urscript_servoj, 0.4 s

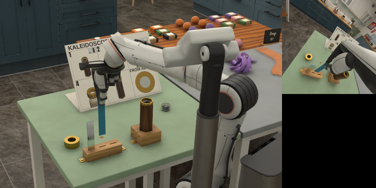R joints -5 -19 112 -40 62 22, 537 -12 241, 5 -2 -100, 91 -42 6, 0, tips 22 56 176, 24 74 178, 9 64 90, -15 60 80, -31 59 73. Torso joints 399. Camera -621 920 1043, 63 -62 -47, -69 -72 2
servoj([-0.0895, -0.3273, 1.9523, -0.7052, 1.0841, 0.3833])
rq_move(255)
set_thumb([0.022, 0.056, 0.176])
set_index([0.024, 0.074, 0.178])
set_middle([0.009, 0.064, 0.090])
set_ring([-0.015, 0.060, 0.080])
set_little([-0.031, 0.059, 0.073])
set_torso([0.399])

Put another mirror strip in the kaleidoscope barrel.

servoj([-0.1505, -0.2785, 1.7900, -0.9032, 1.3548, 0.5119])
set_thumb([0.023, 0.070, 0.171])
set_index([0.026, 0.060, 0.173])
set_middle([0.009, 0.064, 0.089])
set_ring([-0.015, 0.061, 0.079])
set_little([-0.030, 0.059, 0.073])
